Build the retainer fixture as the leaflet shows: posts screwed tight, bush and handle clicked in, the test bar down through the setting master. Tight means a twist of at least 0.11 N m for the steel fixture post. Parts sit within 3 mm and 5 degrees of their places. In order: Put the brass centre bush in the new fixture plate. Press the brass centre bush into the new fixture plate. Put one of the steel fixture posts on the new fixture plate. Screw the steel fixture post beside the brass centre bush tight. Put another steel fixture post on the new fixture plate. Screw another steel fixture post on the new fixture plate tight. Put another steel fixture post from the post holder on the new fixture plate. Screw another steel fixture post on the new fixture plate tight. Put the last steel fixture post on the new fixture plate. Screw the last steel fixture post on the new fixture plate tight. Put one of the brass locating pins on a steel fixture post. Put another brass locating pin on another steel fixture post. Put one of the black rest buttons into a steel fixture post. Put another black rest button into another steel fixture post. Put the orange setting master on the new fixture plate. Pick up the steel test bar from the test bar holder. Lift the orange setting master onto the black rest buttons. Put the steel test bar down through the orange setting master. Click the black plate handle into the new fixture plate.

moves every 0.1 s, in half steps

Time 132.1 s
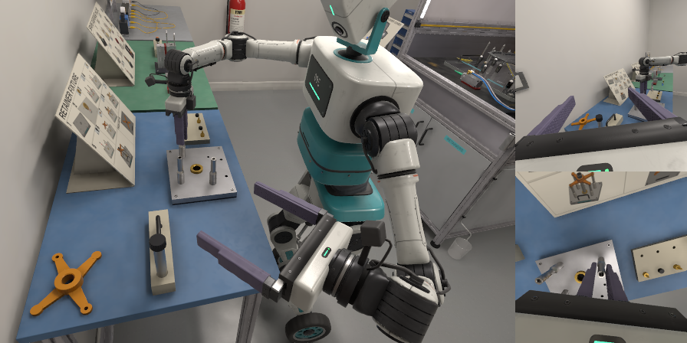C539 R452651466500600500502500600023e488590532 L499588336418507557557498582128e597631337

R500500500500392500500
R500500500500392500500
R500500500500392500500
R500500500500392500500
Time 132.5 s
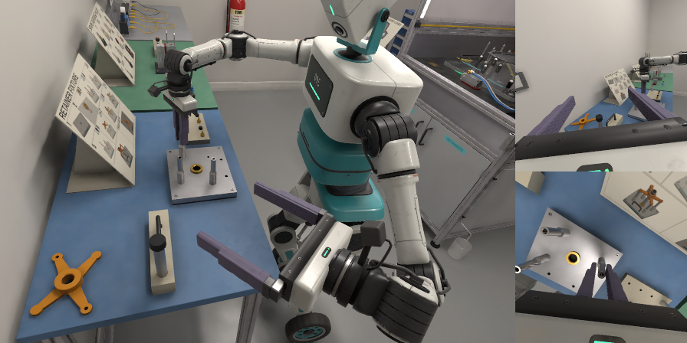C539 R452651466500600500428500570023e488589532 L499588336418507557557498582128e597631337

R500500500500392500500
R500498500500392500500
R500500500500392500500
R500500500500392500500
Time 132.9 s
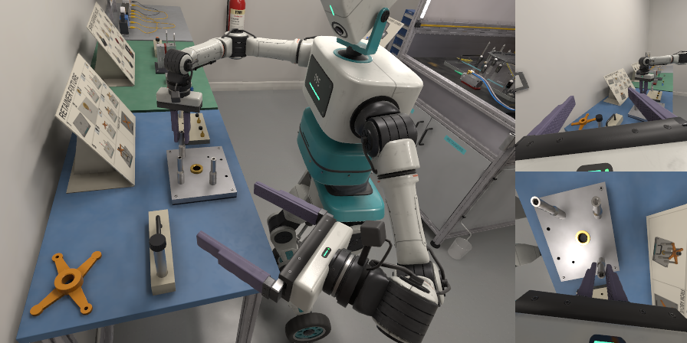C539 R452651466500600500400500495023e488588532 L499588336418507557557498582128e597631337

R500500500500392500500
R500500500500392500500
R500500500500392500500
R500500500500392500500
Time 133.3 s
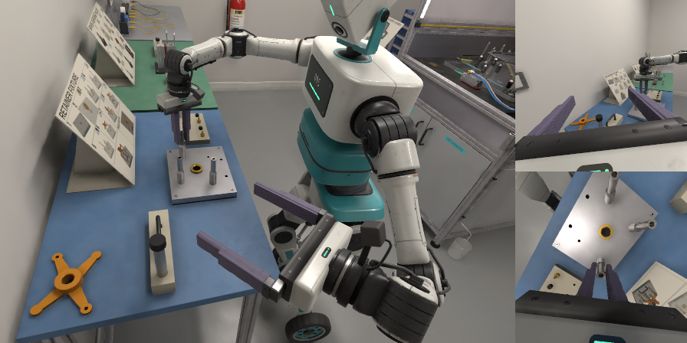C539 R452651466500600500435500424023e488587532 L499588336418507557557498582128e597631337

R500500500502392501500
R500500500502392501500
R500500500500392500500
R500500500500392500500
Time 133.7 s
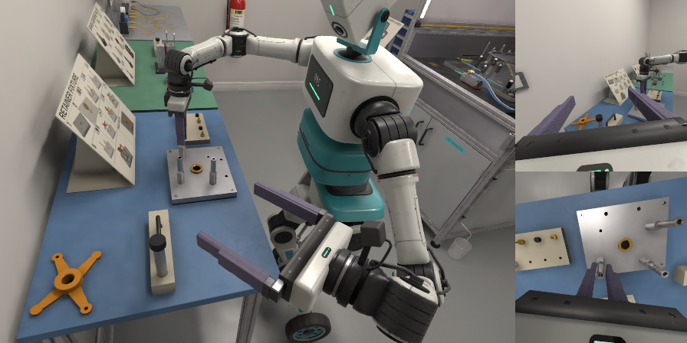C539 R452651466500600500511500401023e488586532 L499588336418507557557498582128e597631337

R500500500500392500500
R500500500500398500500
R500500500500438500500
R500500500502478501500
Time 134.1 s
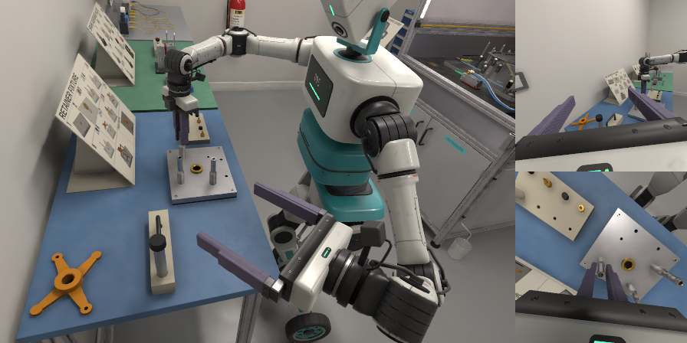C539 R452651466500600499571500430023e488586532 L499588336418507557557498582128e597631337

hold
hold
R500500500500502500478
R500500500500510500500
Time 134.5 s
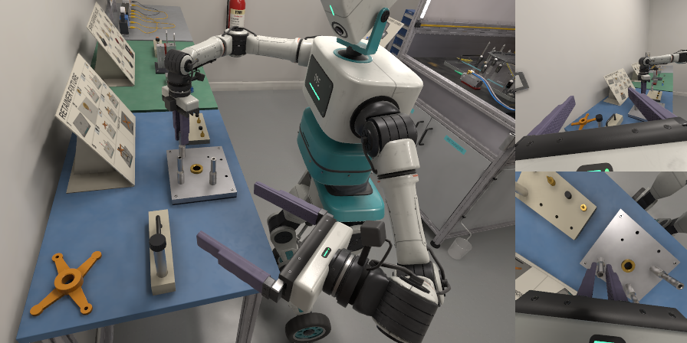C539 R452651466499600500572501431023e488586532 L499588336418507557557498582128e597631337

R500500500498546499500
R500500500498586499500
R500500500500604500500
R501500498500608500500
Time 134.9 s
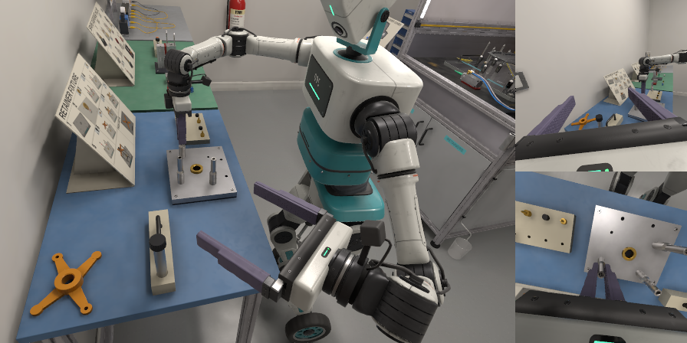C539 R452651466500600500526500403016e488586532 L499588336418507557557498582128e597631337

R501500498500608500500
R501500498500608500500
R501500498498608499500
R501500498498608499500
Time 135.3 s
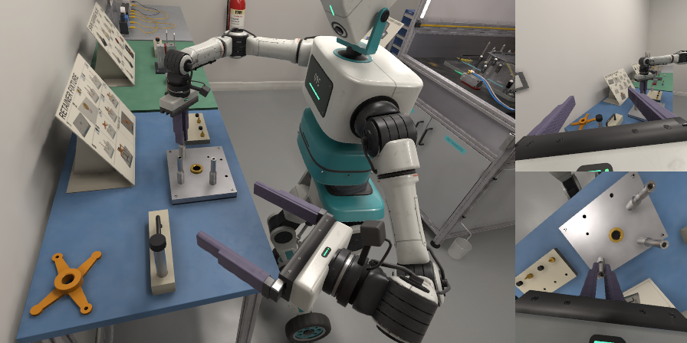C539 R452651466500600500447500415015e488587532 L499588336418507557557498582128e597631337

R501500498500608500500
R501500498498608499500
R501500498497608501500
R501500498499608502500
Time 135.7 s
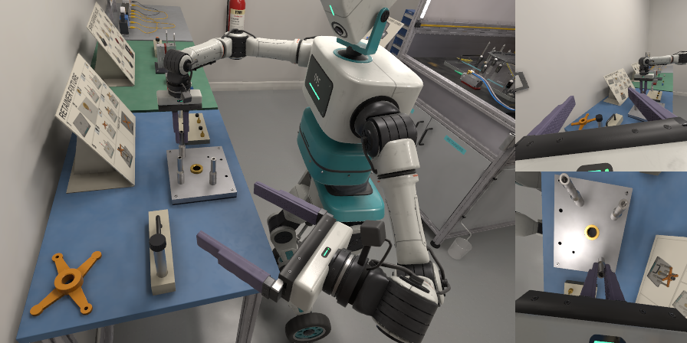C539 R452651466500600500402500480015e488588532 L499588336418507557557498582128e597631337

R501500498499608502500
R501500498499608502500
R501500498499608502500e501500503
R501500498499608502500
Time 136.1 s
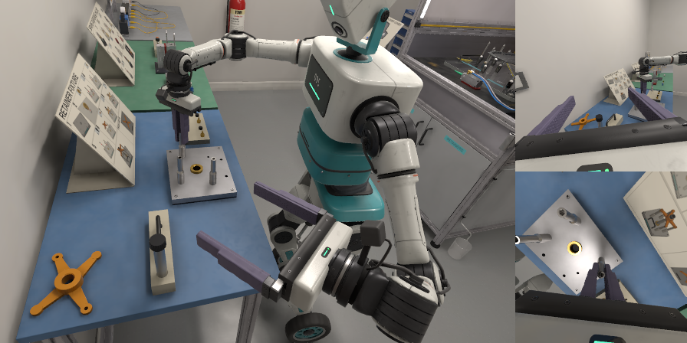C539 R452651466500600500419500558015e488589532 L499588336418507557557498582128e597631337

R501500498499608502500
R501500498499608502500
R501500498499608502500
R501500498499608502500
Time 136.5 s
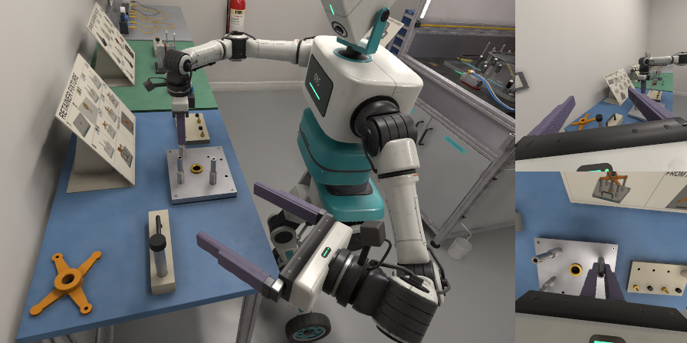C539 R452651466500600500487500599015e488590532 L499588336418507557557498582128e597631337

R501500498499608502500
R501500498499608502500
R501500498499608502500
R501500498500608500500
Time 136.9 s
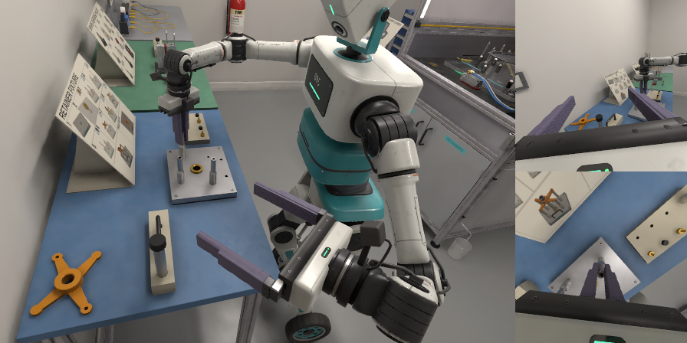C539 R452651466500600500564500577015e489591532 L499588336418507557557498582128e597631337

R501500498502608501500
R501500498502608501500
R501500498500608500500
R501500498500600500500
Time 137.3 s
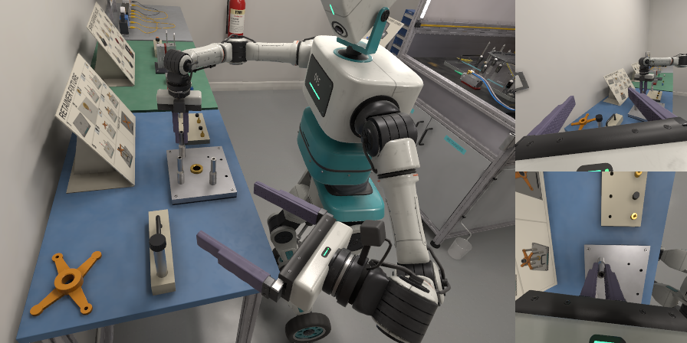C539 R452651466500600500600500506015e489593531 L499588336418507557557498582128e597631337

R501500498500562500500
R501500498500522500500
hold
hold
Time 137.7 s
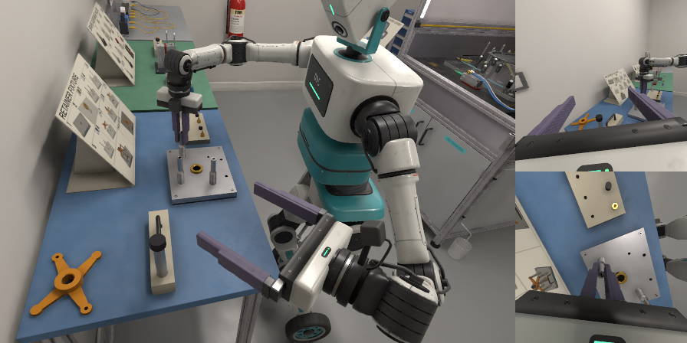C539 R452651466500600500598500478015e489594531 L499588336418507557557498582128e597631337

R501500498500500500510
R501500498500492500507
R501500498500454500500
R501500498502412501500
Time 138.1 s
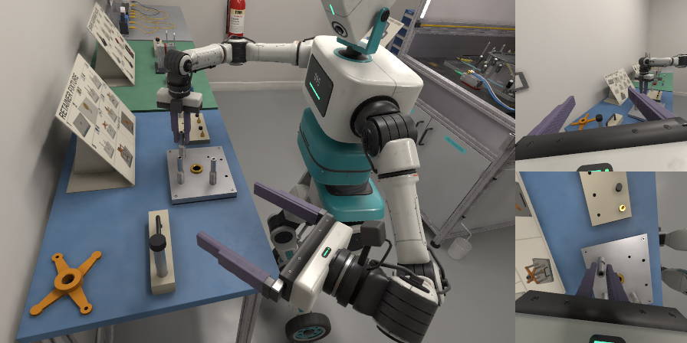C539 R452651466500600500600500501022e489593531 L499588336418507557557498582128e597631337

R499502502502392501500
R499500502500388500500
R499500502500390500500
R500500500500390500500
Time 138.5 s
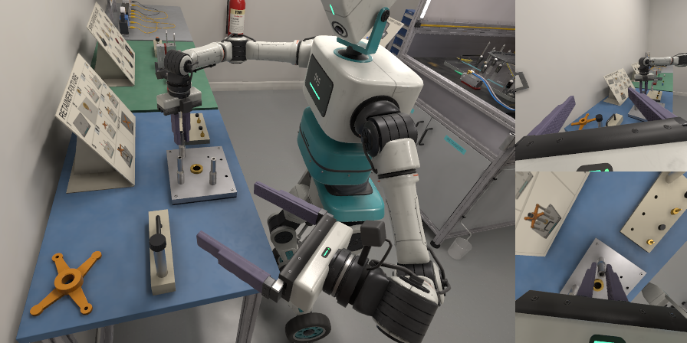C539 R452651466500600500566500575022e489592531 L499588336418507557557498582128e597631337

R500500500500390500500
R499500502500390500500
R500500500500390500500
R500500500500390500500
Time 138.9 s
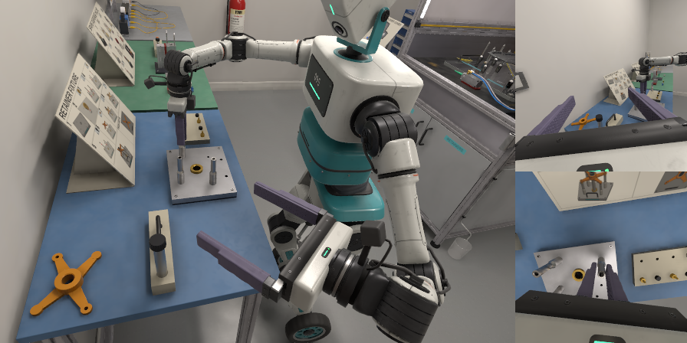C539 R452651466500600500489500599022e489590531 L499588336418507557557498582128e597631337

R500500500500390500500
R500500500500390500500
R500500500500390500500
R500500500500390500500
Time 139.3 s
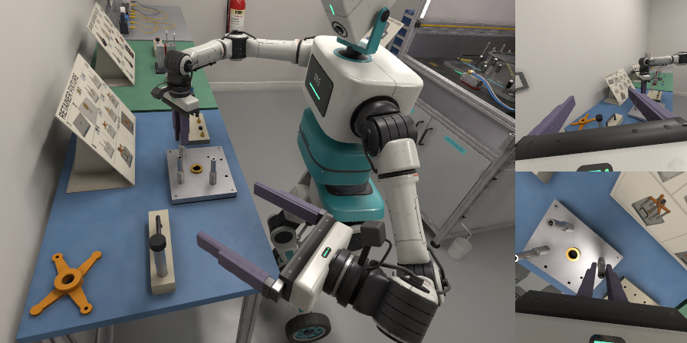C539 R452651466500600500419500558022e488589532 L499588336418507557557498582128e597631337

R500500500500390500500
R500500500500390500500
R500500500500390500500
R500498500500390500500
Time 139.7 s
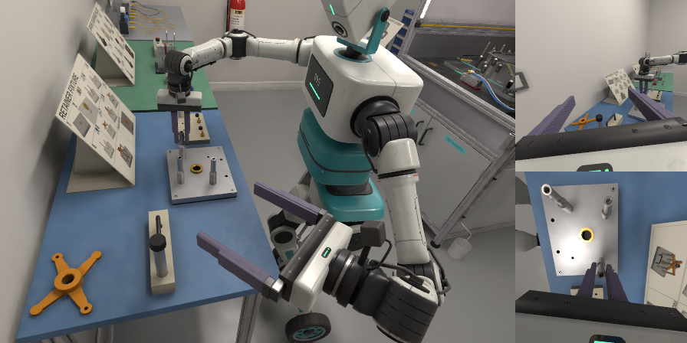C539 R452651466500600500402500479022e488588532 L499588336418507557557498582128e597631337

R500500500500390500500
R500500500500390500500
R500500500502390501500
R500500500502390501500
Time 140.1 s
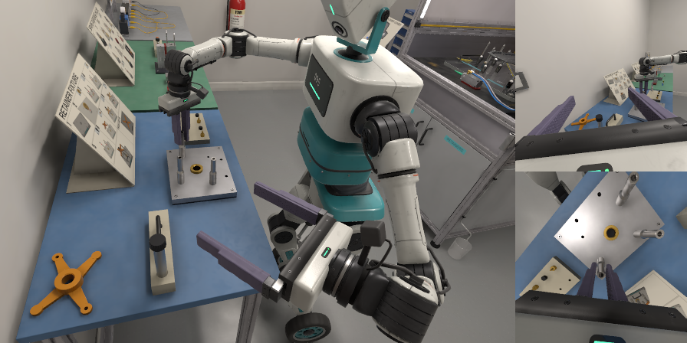C539 R452651466499600500450500414022e488587532 L499588336418507557557498582128e597631337

R501500498501390498500
R500500500501390498500
R500500500500390500500
R500500500500390500500
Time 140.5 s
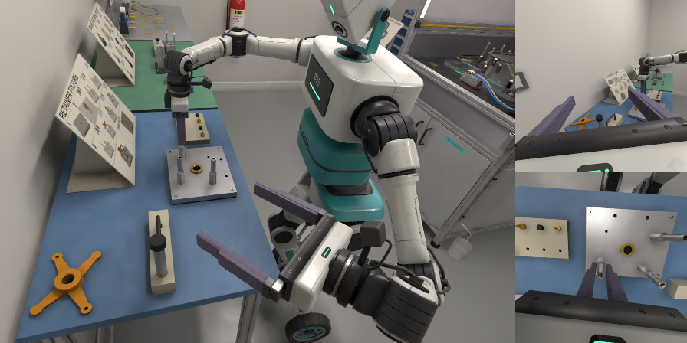C539 R452651466500600500530500405022e488587532 L499588336418507557557498582128e597631337

R500500500500390500500
R500500500500396500500
R500500500500436500500
R500500500500478500500
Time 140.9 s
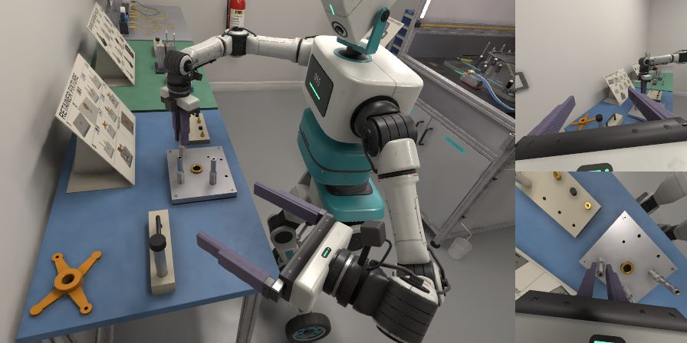C539 R452651466500600500579500438022e488586532 L499588336418507557557498582128e597631337

hold
hold
R500500500500500500478
R500500500500508500500
R500500500500548500500
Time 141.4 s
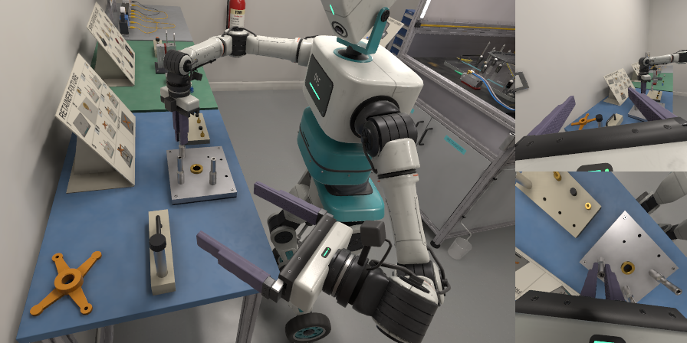C539 R452651466500600500574500433015e488586532 L499588336418507557557498582128e597631337

R503500499500588500500
R503500499500606500500
R501500498500610500500
R501500498500612500500
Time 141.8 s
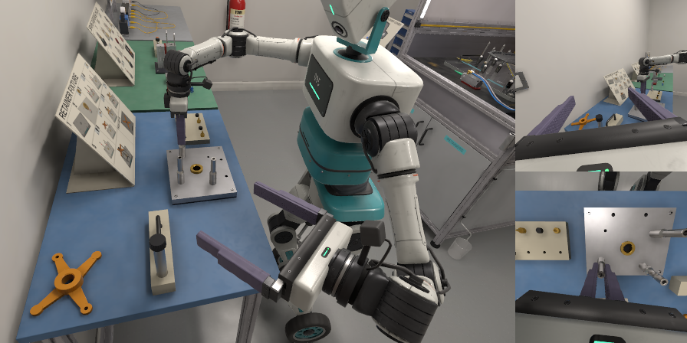C539 R452651466500600500505500400015e488587532 L499588336418507557557498582128e597631337

R503500499500612500500
R503500499500610500500
R501500498500610500500
R501500498500610500500
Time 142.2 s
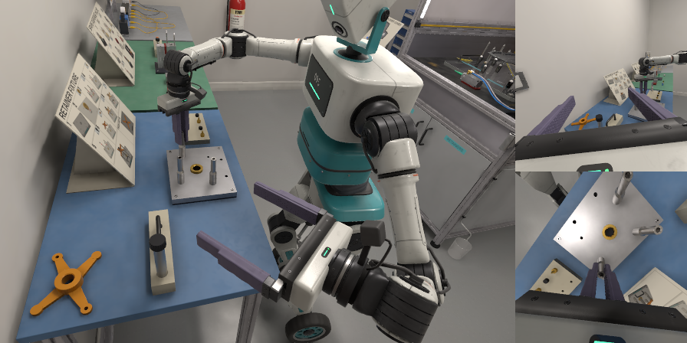C539 R452651466500600500429500430015e488588532 L499588336418507557557498582128e597631337

R501500498500610500500
R501500498500610500500
R501500498500610500500e501498503
R501500498500610500500
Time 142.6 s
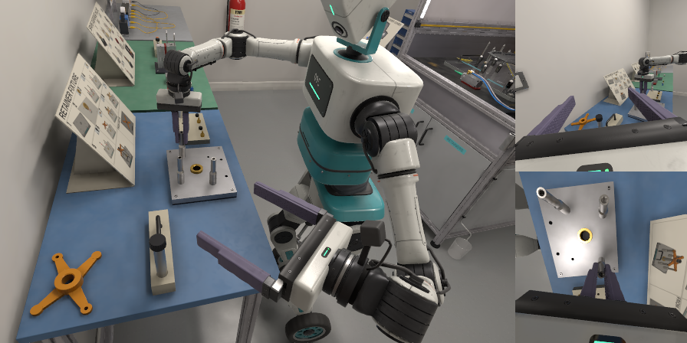C539 R452652466500600500400500506015e488588532 L499588336418507557557498582128e597631337

R501500498500612500500
R501500498499612502500
R501500498500610500500
R501500498500610500500
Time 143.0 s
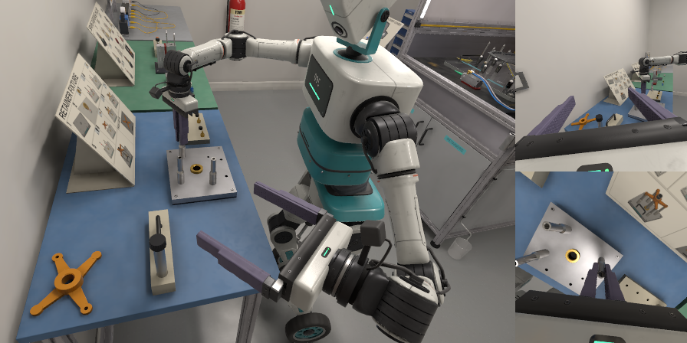C539 R452652466500600500437500578015e488589532 L499588336418507557557498582128e597631337

R501500498499610502500
R501500498500610500500
R501500498500610500500
R501500498500610500500
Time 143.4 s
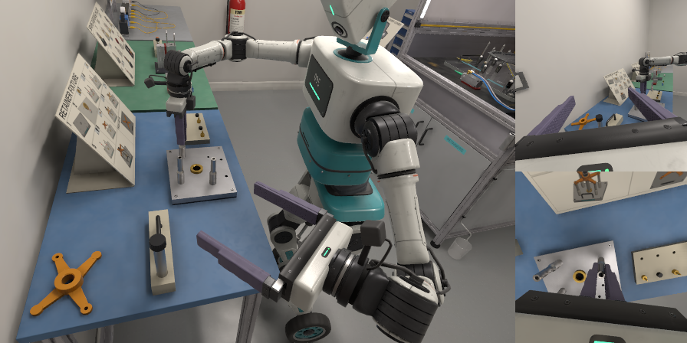C539 R452652466500600500516500599015e488590532 L499588336418507557557498582128e597631337

R501500498500612500500
R501500498500612500500
R501500498500610500500
R501500498500610500500
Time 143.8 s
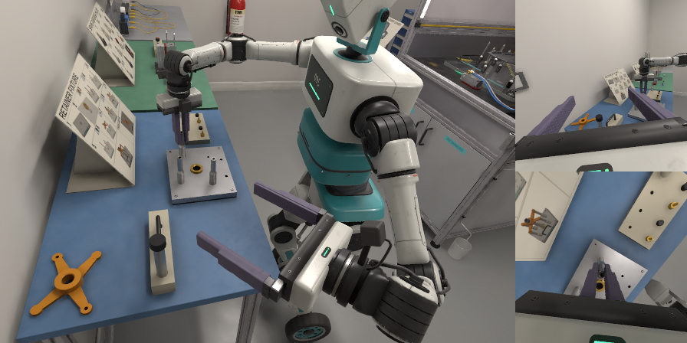C539 R452652466500600500584500554015e489592531 L499588336418507557557498582128e597631337

R501500498500610500500
R501500498500610500500
R501500498500602500500
R501500498500564500500
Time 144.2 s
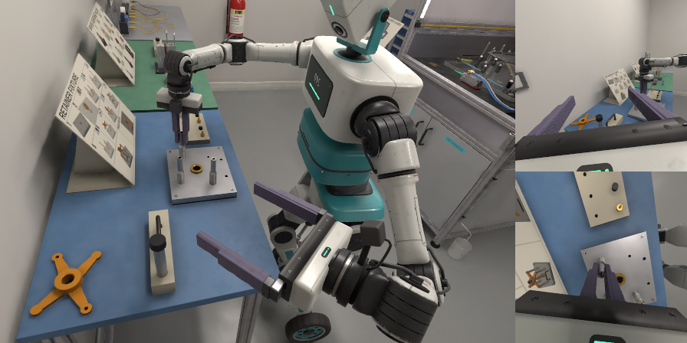C539 R452652466500600500598500481015e489593531 L499588336418507557557498582128e597631337

R501500498500524500500
hold
hold
R501500498500498500510
R501500498500492500507
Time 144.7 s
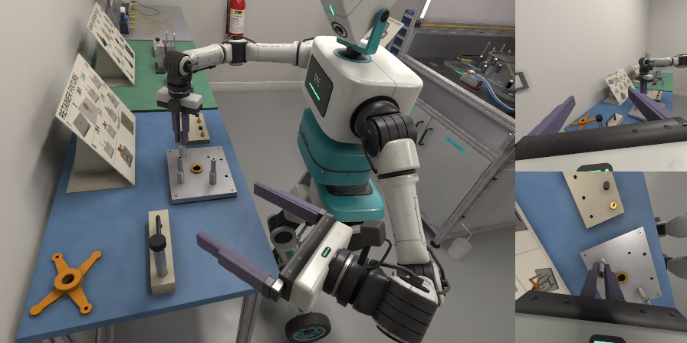C539 R452652466500600500597500476015e489594531 L499588336418507557557498582128e597631337

R501500498500454500500
R500500500500410500500
R499500502500392500500
R499500502500390500500
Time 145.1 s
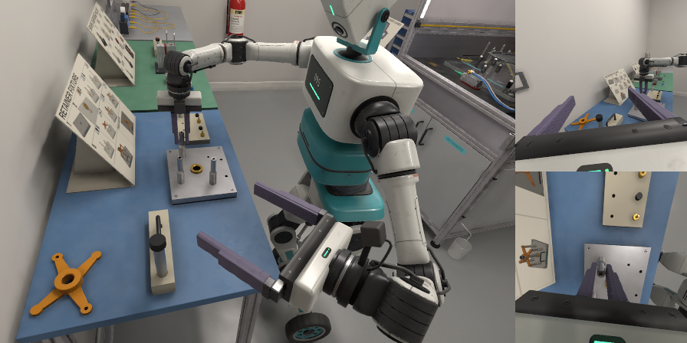C539 R452652466500600500595500531022e489592531 L499588336418507557557498582128e597631337

R499500502500390500500
R500500500500390500500
R500500500499390502500
R500500500499390502500
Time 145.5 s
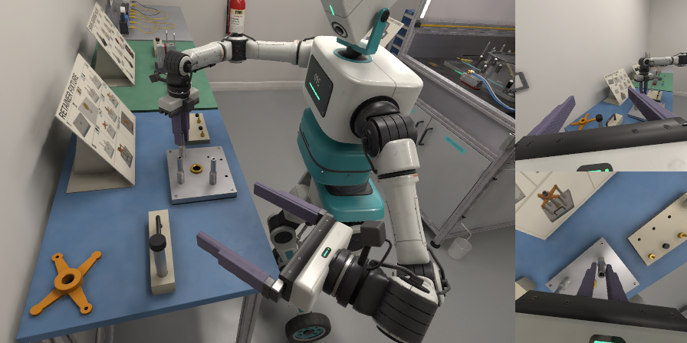C539 R452652466500600500541500591022e489591531 L499588336418507557557498582128e597631337

R500500500500390500500
R500500500500388500500
R500500500500388500500
R500500500500390500500
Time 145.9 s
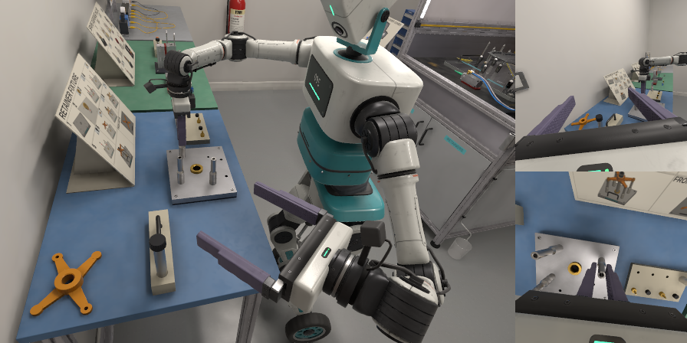C539 R452652466500600500460500592022e488590532 L499588336418507557557498582128e597631337

R500500500500390500500
R500500500500390500500
R500500500500390500500
R500500500500390500500
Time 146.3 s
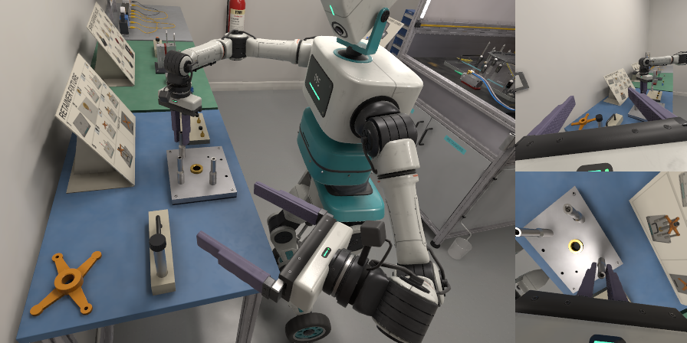C539 R452652466500600500405500532022e488589532 L499588336418507557557498582128e597631337

R500500500500390500500
R500500500500390500500
R500500500500390500500
R500500500500390500500
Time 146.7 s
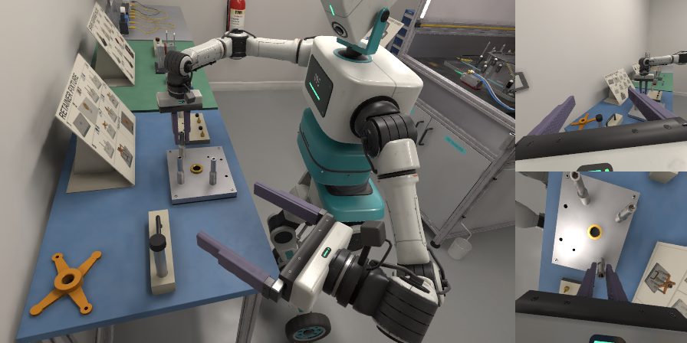C539 R452652466500600500413500451022e488588532 L499588336418507557557498582128e597631337

R500500500500388500500
R500500500500388500500
R500500500500390500500
R500500500502390501500
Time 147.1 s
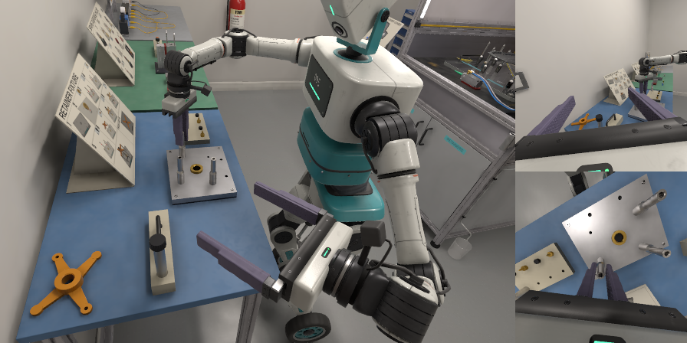C539 R452652466500600500478500402022e488587532 L499588336418507557557498582128e597631337

R500500500502390501500
R500500500500390500500
R500498500500390500500
R500498500500398500500
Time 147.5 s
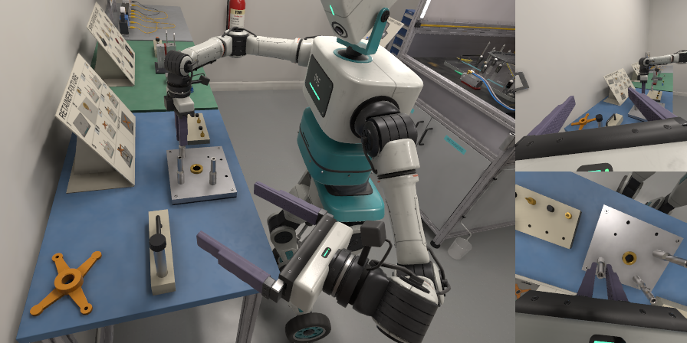C539 R452652466500600500558500418022e488586532 L499588336418507557557498582128e597631337

R500500500500436500500
R500500500500476500500
hold
R500500500
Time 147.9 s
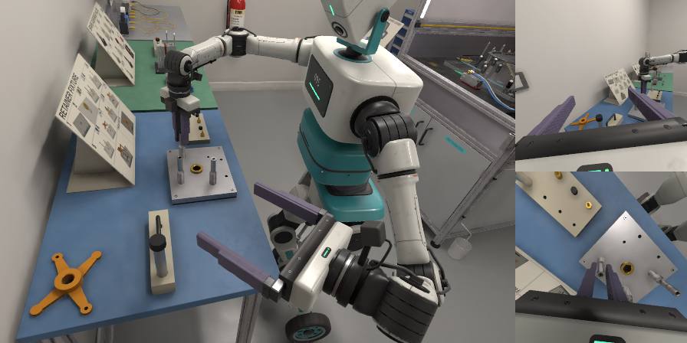C539 R452652466500600500579500438022e488586532 L499588336418507557557498582128e597631337

R500500500500502500478
hold
R500500500500508500500
R500500500500548500500
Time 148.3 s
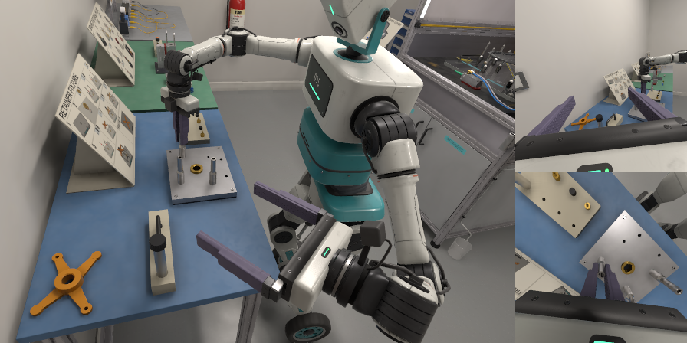C539 R452652466500600500574500433015e488586532 L499588336418507557557498582128e597631337

R503500499500588500500
R503500499500606500500
R503500499500610500500
R501500498500610500500
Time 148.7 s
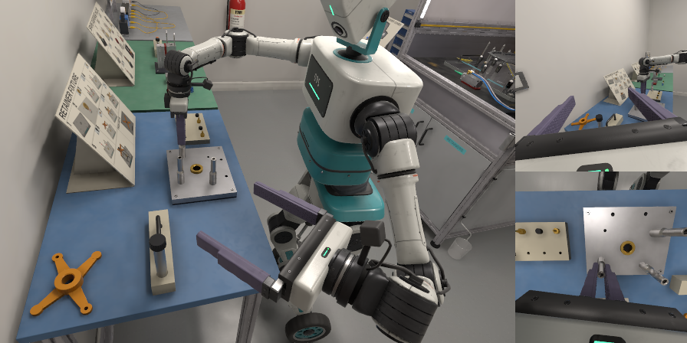C539 R452652466500600500504500400015e488587532 L499588336418507557557498582128e597631337

R501502498500610500500
R503502499500612500500
R503502499500612500500
R501502498498610499500e500500500
